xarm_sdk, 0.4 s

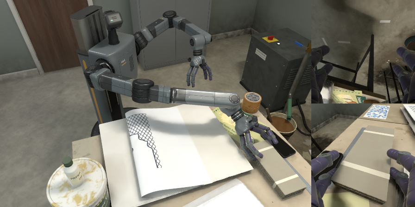R 1013 -202 59, 81 -35 -47, -39 -92 0, 100, tips 22 -59 176, 22 59 176, -22 66 175, -22 -66 175. L 537 232 20, 24 -24 -94, 44 89 -12, 140, tips 22 80 176, 22 -80 176, -22 -80 176, -22 80 176. Camera 925 -1021 967, -38 64 -66, 88 47 -5
right.set_servo_cartesian([1012.5, -202.4, 58.6, -179.5, -62.3, -23.7])
right.set_gripper_position(559)
right.move_thumb(22.0, -59.3, 175.8)
right.move_index(22.1, 59.5, 176.2)
right.move_middle(-22.1, 66.1, 175.2)
right.move_ring(-22.1, -65.9, 175.0)
left.set_servo_cartesian([536.8, 232.2, 20.5, -172.8, 18.7, 156.1])
left.set_gripper_position(788)
left.move_thumb(22.1, 79.8, 176.3)
left.move_index(22.1, -79.6, 175.9)
left.move_middle(-22.1, -79.6, 175.9)
left.move_ring(-22.1, 80.1, 176.1)

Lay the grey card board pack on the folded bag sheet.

right.set_servo_cartesian([967.7, -149.3, 60.5, -179.7, -58.4, -23.4])
right.set_gripper_position(562)
right.move_thumb(22.0, -59.8, 176.5)
right.move_index(22.1, 59.1, 176.1)
right.move_middle(-22.1, 35.1, 174.2)
right.move_ring(-22.1, -39.7, 175.2)
left.set_servo_cartesian([536.3, 232.4, 20.8, -172.9, 18.7, 156.1])
left.set_gripper_position(791)
left.move_index(22.1, -79.1, 176.2)
left.move_middle(-22.1, -79.2, 176.2)
left.move_ring(-22.1, 79.9, 176.1)
